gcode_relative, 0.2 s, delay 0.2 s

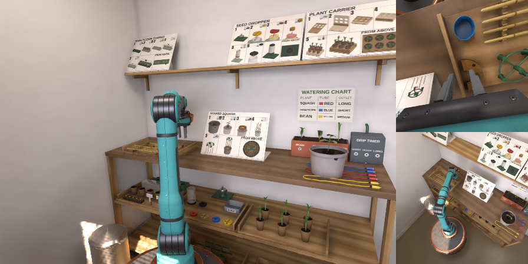R 604 258 121, 3 0 -100, 2 100 0, 34. Base. Camera -769 -604 501, 86 46 -22, 47 -88 -5

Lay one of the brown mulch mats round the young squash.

G91 G1 X16.8 Y14.0 Z-9.7 A-0.1 B0.3 C-0.1 S33.7
